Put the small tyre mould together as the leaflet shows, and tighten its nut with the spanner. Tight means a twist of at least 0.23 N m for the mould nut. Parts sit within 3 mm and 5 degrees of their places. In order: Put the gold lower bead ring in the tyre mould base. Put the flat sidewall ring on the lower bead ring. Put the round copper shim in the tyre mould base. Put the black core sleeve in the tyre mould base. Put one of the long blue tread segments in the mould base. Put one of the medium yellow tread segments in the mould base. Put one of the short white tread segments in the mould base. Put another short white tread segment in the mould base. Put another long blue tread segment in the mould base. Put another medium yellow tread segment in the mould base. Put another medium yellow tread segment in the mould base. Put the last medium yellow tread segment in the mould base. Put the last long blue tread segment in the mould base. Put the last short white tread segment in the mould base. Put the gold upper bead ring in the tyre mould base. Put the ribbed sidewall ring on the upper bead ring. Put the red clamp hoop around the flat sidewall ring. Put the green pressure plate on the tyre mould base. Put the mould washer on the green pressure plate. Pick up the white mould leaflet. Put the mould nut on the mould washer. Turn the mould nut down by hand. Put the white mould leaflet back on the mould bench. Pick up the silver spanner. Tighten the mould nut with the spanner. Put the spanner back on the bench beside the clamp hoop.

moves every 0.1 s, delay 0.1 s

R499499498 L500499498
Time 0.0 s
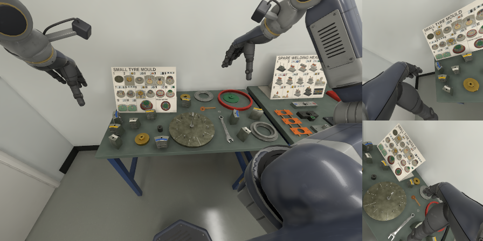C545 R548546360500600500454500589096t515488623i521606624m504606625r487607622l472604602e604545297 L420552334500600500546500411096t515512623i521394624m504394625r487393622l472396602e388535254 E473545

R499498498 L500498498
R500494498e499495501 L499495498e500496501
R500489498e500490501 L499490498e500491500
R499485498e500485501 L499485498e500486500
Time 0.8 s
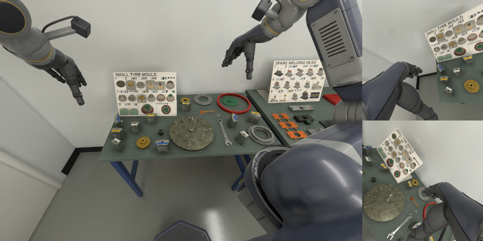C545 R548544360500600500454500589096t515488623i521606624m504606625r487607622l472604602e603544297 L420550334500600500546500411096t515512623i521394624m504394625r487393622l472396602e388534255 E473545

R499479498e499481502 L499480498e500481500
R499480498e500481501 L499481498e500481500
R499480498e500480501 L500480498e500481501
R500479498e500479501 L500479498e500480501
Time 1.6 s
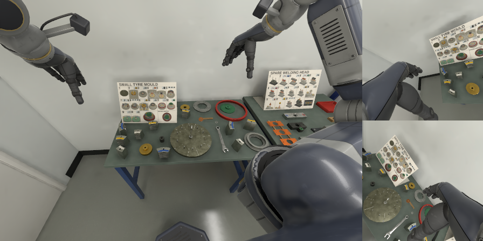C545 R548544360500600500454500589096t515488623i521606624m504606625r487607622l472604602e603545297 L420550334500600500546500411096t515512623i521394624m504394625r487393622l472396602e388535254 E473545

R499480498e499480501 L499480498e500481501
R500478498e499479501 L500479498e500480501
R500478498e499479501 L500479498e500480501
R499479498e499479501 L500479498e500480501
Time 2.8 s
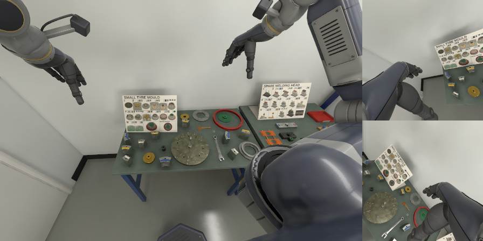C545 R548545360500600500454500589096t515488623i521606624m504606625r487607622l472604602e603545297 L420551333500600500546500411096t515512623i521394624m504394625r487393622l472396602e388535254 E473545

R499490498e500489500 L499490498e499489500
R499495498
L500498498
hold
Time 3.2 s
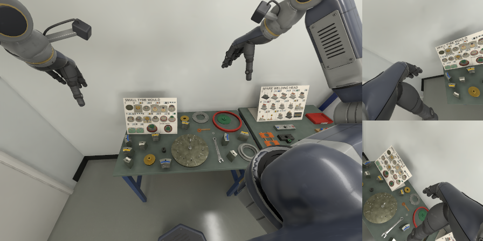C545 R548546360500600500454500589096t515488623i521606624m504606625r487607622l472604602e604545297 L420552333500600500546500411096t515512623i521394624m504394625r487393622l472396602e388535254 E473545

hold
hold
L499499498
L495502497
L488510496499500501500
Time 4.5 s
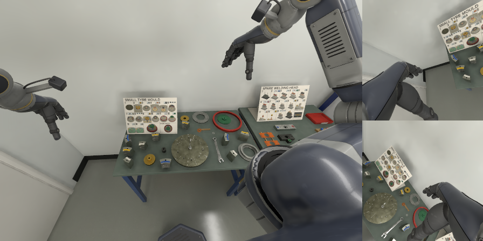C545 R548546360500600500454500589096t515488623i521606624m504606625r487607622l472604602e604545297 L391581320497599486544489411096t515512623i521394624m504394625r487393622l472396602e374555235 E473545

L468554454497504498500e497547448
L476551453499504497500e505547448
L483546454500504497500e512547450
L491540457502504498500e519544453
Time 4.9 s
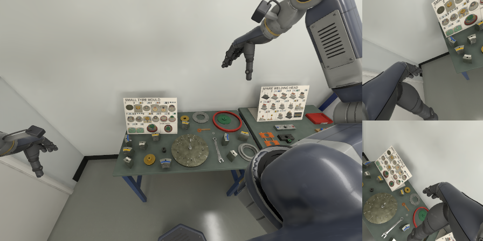C545 R548546360500600500454500589096t515488623i521606624m504606625r487607622l472604602e604545297 L377606300500598482537483409096t515512623i521394624m504394625r487393622l472396602e373576213 E473545

L497534462504503498500e524541458
L501527468505503499500e528538464
L503521473506503499500e530534470
L505516478506502500500e530529476
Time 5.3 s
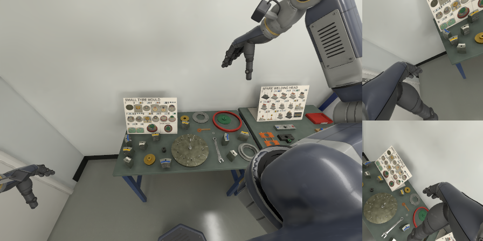C545 R548546360500600500454500589096t515488623i521606624m504606625r487607622l472604602e604545298 L375622284502599487532487406096t515512623i521394624m504394625r487393622l472396602e384595193 E473545

L505510484506501501500e528524483
L504506488505501501500e524519488
L503504491504500501500e518514492
L502502494503500501500e513510495
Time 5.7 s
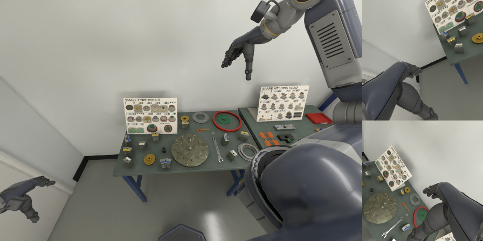C545 R548546360500600500454500589096t515488623i521606624m504606625r487607622l472604602e604545298 L376627277501600497530497405096t515512623i521394624m504394625r487393622l472396602e396607184 E473545

L501500496502500500500
L501500498501500500500
hold
hold
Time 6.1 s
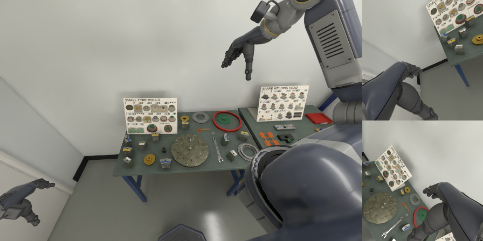C545 R548546360500600500454500589096t515488623i521606624m504606625r487607622l472604602e604545298 L377628276500600500530500404096t515512623i521394624m504394625r487393622l472396602e401610183 E473545

hold
hold
L500499498
L500499497
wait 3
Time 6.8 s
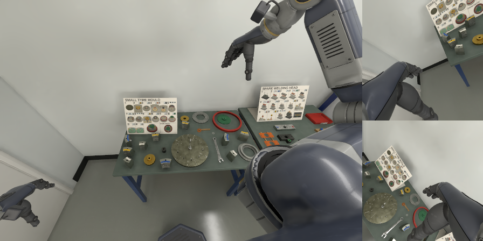C545 R548546360500600500454500589096t515488623i521606624m504606625r487607622l472604602e604545298 L377628275500600500530500405096t515512623i521394624m504394625r487393622l472396602e401610182 E473545

R496519497500499500500
R490539495500497500500
R488550494500497500500e506533495
R487555494500497500500e506535492 Le499500501
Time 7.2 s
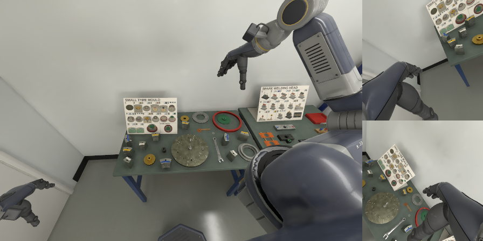C545 R545558359500600500452500588096t515488623i521606624m504606625r487607622l472604602e605552298 L377628276500600500530500405096t515512623i521394624m504394625r487393622l472396602e401610183 E473545

R486557493500496500500e503538493
R485556493501496500500e501538492
R486556493501496500500e499537490
R486556493500496500500e498536489
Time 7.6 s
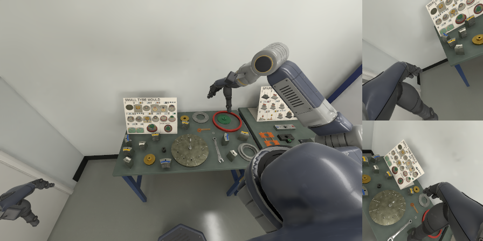C545 R538583357500600500447500585096t515488623i521606624m504606625r487607622l472604602e606568294 L377627275500600500530500405096t515512623i521394624m504394625r487393622l472396602e401610182 E473545

R486557493500496500500e495536489
R486557494500496500500e493535489
R486556494500496500500e492534487
R487553494501496500500e491532486
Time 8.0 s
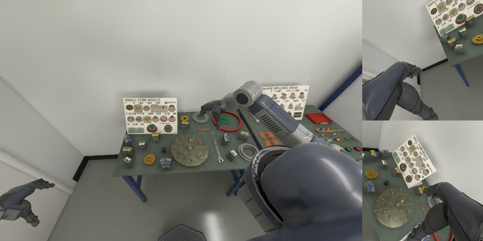C545 R531613354500600499441501581096t515488623i521606624m504606625r487607622l472604602e603588287 L377628275500600500530500405096t515512623i521394624m504394625r487393622l472396602e401610183 E473545

R490544495e492526487
R494533496500499500500e494518490
R497518497
hold
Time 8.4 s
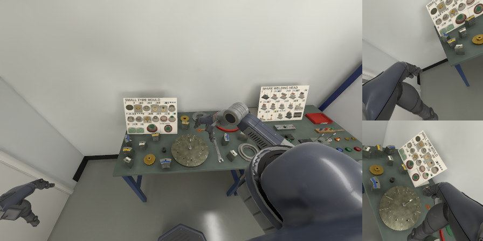C545 R528627353500600500439500579096t515488623i521606624m504606625r487607622l472604602e601595283 L377628276500600500530500405096t515512623i521394624m504394625r487393622l472396602e401610183 E473545

hold
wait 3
R501499498
R502499498
hold
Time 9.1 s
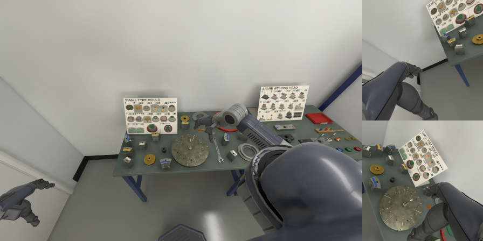C545 R528628353500600500439500580096t515488623i521606624m504606625r487607622l472604602e601596283 L377628276500600500530500405096t515512623i521394624m504394625r487393622l472396602e401610183 E473545

hold
hold
B502499499
B507498495
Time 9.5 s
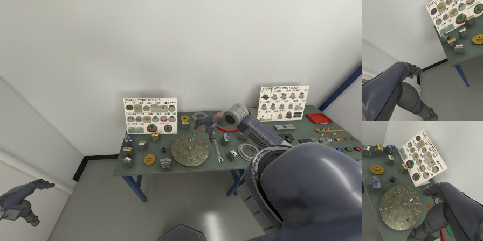C545 R528628353500600500439500580096t515488623i521606624m504606625r487607622l472604602e601596283 L377628276500600500530500405096t515512623i521394624m504394625r487393622l472396602e401610183 E473545

B515496489
B524493484
B531490479
B538488475
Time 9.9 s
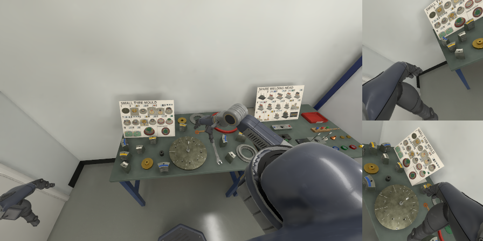C545 R528627354500600500439500580096t515488623i521606624m504606625r487607622l472604602e600596284 L377628276500600501530501405096t515512623i521394624m504394625r487393622l472396602e401610182 E473545

B543486471
B548484468
R501500500 B552482465
B554482463
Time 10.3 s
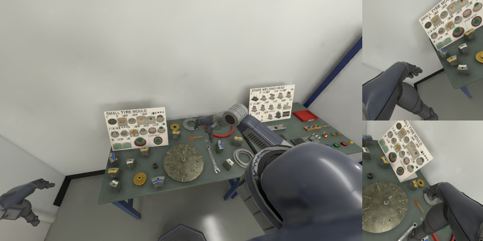C545 R528627353500600500439500580096t515488623i521606624m504606625r487607622l472604602e601596282 L377628276500600500530500405096t515512623i521394624m504394625r487393622l472396602e402610179 E473545

B555481461
B556481461
B556481462
B554482463
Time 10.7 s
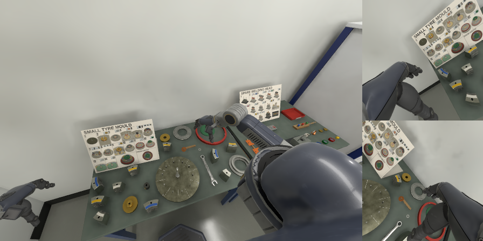C545 R528628353500600500439500580096t515488623i521606624m504606625r487607622l472604602e601596281 L377628276500600500530500405096t515512623i521394624m504394625r487393622l472396602e402610178 E473545

B551483465
B547485468
B542487471
B536489475
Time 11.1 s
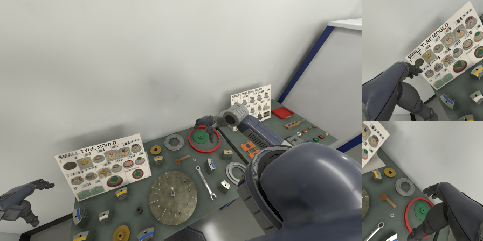C545 R528628353500600500439500580096t515488623i521606624m504606625r487607622l472604602e601596280 L377628275500600500530500405096t515512623i521394624m504394625r487393622l472396602e402610178 E473545

B530491480
B522493485
B514495490
B507498496
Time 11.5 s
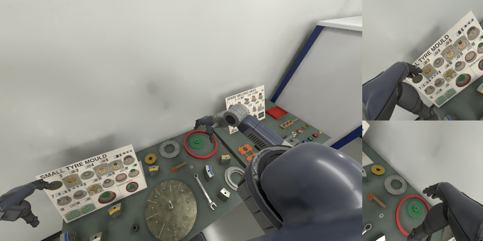C546 R528628352500600499439501580096t515488623i521606624m504606625r487607622l472604602e601596280 L377628275500600500530500405096t515512623i521394624m504394625r487393622l472396602e402610180 E473545

hold
hold
hold
hold
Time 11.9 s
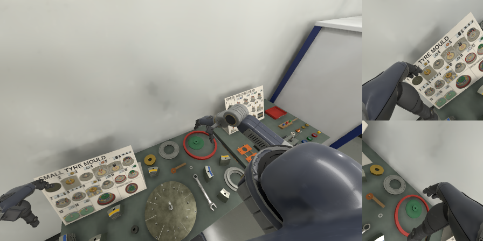C545 R528627353500600500439500580096t515488623i521606624m504606625r487607622l472604602e601596283 L377628276500600500530500405096t515512623i521394624m504394625r487393622l472396602e401610183 E473545

hold
hold
hold
hold
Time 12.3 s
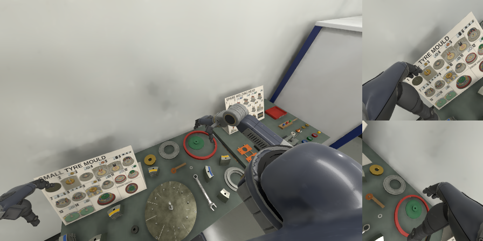C545 R528628353500600500439500580096t515488623i521606624m504606625r487607622l472604602e601596283 L377628276500600500530500405096t515512623i521394624m504394625r487393622l472396602e401610182 E473545

hold
E501500
E514506
E541516
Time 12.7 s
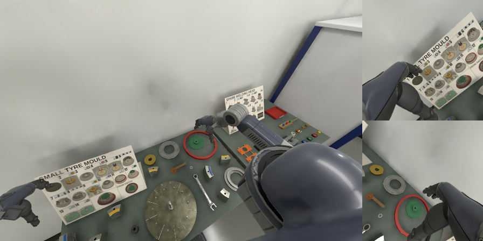C545 R528627353500600500440500580096t515488623i521606624m504606625r487607622l472604602e601596282 L377628276500600500529500404096t515512623i521394624m504394625r487393622l472396602e401610183 E473545

E571528
E590535
E588535
E565526
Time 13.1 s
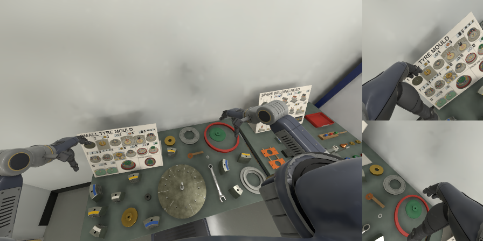C552 R564625340500600500466500594096t515488623i521606624m504606625r487607622l472604602e613593251 L397625311500600500500500400096t515512623i521394624m504394625r487393622l472396602e392607215 E490552

hold
hold
hold
hold
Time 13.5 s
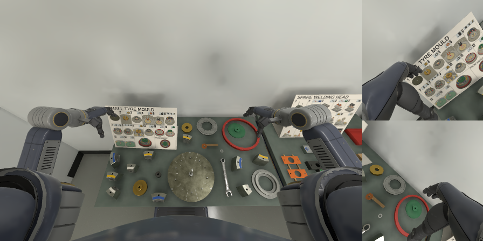C556 R583623328500600500483500598096t515488623i521606624m504606625r487607622l472604602e615592233 L413624329500600500483500402096t515512623i521394624m504394625r487393622l472396602e391606235 E500556

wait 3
R500499499 L500499499
Re501501502 Le498501502
R500499499e502503503 Le496503503
Re504504503 Le495505504
Re504505504 Le493505505
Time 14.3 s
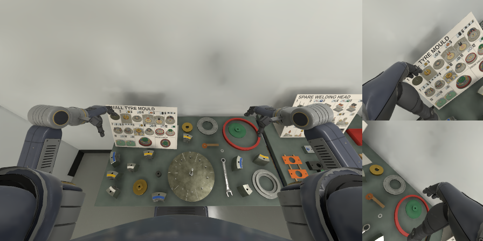C556 R583622328500600500483500598096t515488623i521606624m504606625r487607622l472604602e615591233 L413622329500600500483500402096t515512623i521394624m504394625r487393622l472396602e391605236 E500556

Re505507505 Le492506506
Re505508506 L500498499e492507508
Re506508506 Le491508508
Re506508507 Le491508509
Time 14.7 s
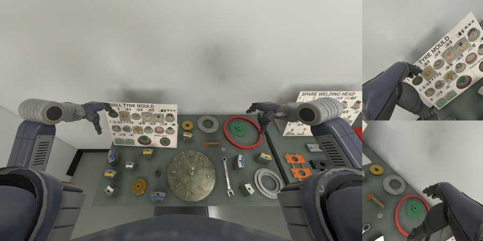C556 R583616328500600500483500598096t515488623i521606624m504606625r487607622l472604602e617588235 L413616329500600500483500402096t515512623i521394624m504394625r487393622l472396602e388602238 E500556

Re506508507 Le491508509
Re506508507 Le491507509
Re505508507 Le491507509
Re505508507 Le492507509
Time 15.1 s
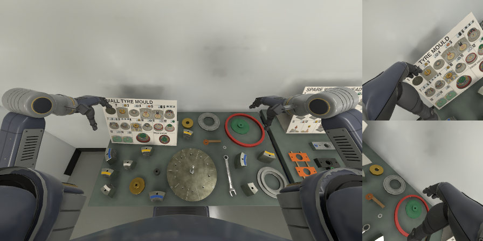C556 R583606328500600500483500598096t515488623i521606624m504606625r487607622l472604602e621583238 L413606329500600500483500402096t515512623i521394624m504394625r487393622l472396602e383596243 E500556

Re505508507 Le492507509
Re504507507 Le493506508
Re504506506 Le494505507
Re503505505 L500500499e495505506
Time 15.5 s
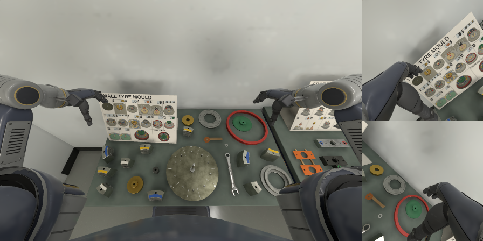C556 R583598328500600500483500598096t515488623i521606624m504606625r487607622l472604602e622578240 L413598329500600500483500402096t515512623i521394624m504394625r487393622l472396602e380591245 E500556

Re502505504 Le496504505
R500500499e502503503 Le497503504
Re501502503 L500500499
hold
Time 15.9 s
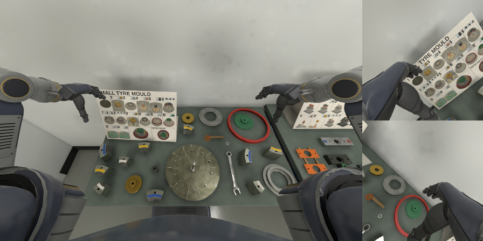C556 R583592328500600500483500598096t515488623i521606624m504606625r487607622l472604602e623574242 L413592329500600500483500402096t515512623i521394624m504394625r487393622l472396602e378587248 E500556

hold
hold
hold
Ri501500500r500487501l500497502
Ri502500500m501500500r500460494l502476507
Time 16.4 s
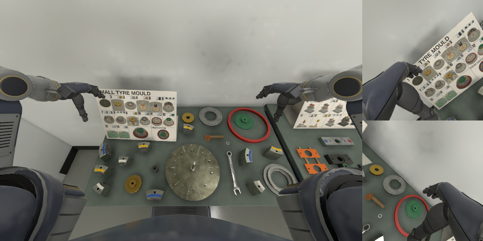C556 R583592328500600500483500598096t515488623i521606624m504606625r487606622l472604602e623574242 L413592329500600500483500402096t515512623i521394624m504394625r487393622l472396602e378587248 E500556

Ri502500500m502500500r502440468l506444494
Rm502500500r503451451l507441464
Rr502478455l504465454 L500500498
Rr501496477l501493469
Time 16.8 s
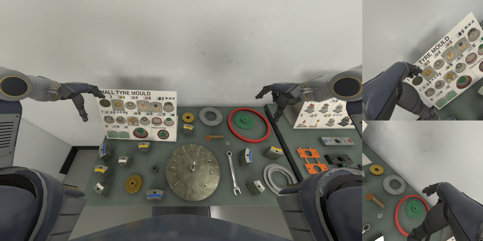C556 R583592328500600500483500598096t515488623i523606624m506606625r490541581l479540582e623574242 L413592329500600500483500402096t515512623i521394624m504394625r487393622l472396602e378587248 E500556

Rl500501487
R500500499r500500498
R490509504500498501500
R477520512499494503500r500501499
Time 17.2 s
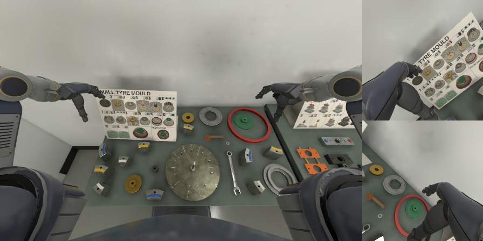C556 R582593329500600500482500598096t515488623i523606624m506606625r490540567l478539560e623574242 L413592329500600500483500402096t515512623i521394624m504394625r487393622l472396602e378587248 E500556

R468528519499492505500
R463533522499491506500
R461535522499491506500e489518527
R461535522499491506500e488516527
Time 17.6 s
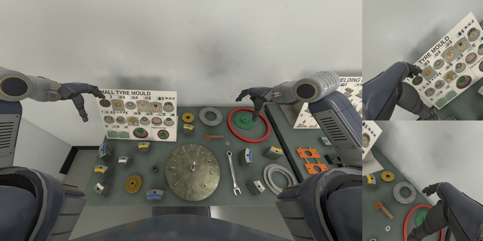C556 R567606338492600497470501595096t515488623i523606624m506606625r490540566l479539560e620581251 L413592329500600500483500402096t515512623i521394624m504394625r487393622l472396602e378587248 E500556

R461534521499490506500
R461534522498490505500
R461534523498491505500
R461535523498491506500
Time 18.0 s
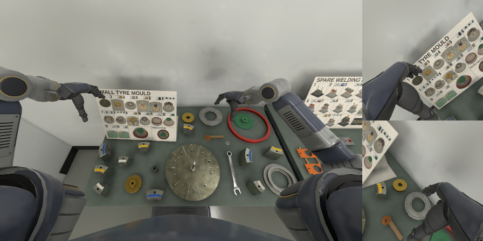C556 R549621348485598491456501590096t515488623i523606624m506606625r490541566l479539560e613588265 L413592329500600500483500402096t515512623i521394624m504394625r487393622l472396602e378587248 E500556

R461535523498491506500e476512530
R462534523498491506500e474509531
R462534523498491505500e470509531
R461534523498491505500e465508532
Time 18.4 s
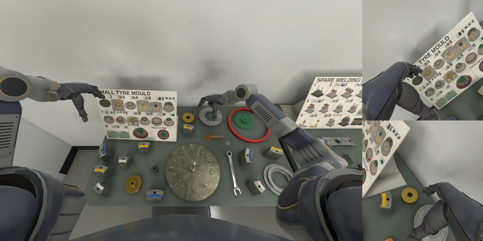C556 R532638358478596484443501582096t515488623i523606624m506606625r490541566l479539560e603594278 L413592329500600500483500402096t515512623i521394624m504394625r487393622l472396602e378587247 E500556

R462534523497490506500
R463534523497489506500
R469531518498492504500
R478526513499497502500
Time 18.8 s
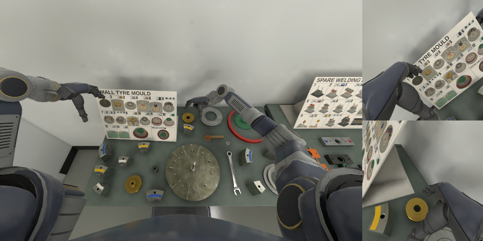C556 R513655368474593474430501571096t515488623i523606624m506606625r490541566l479539560e580597295 L413593328500600500483500402096t515512623i521394624m504394625r487393622l472396602e379587247 E500556

R489515507500499501500
R497504501
hold
R501499499
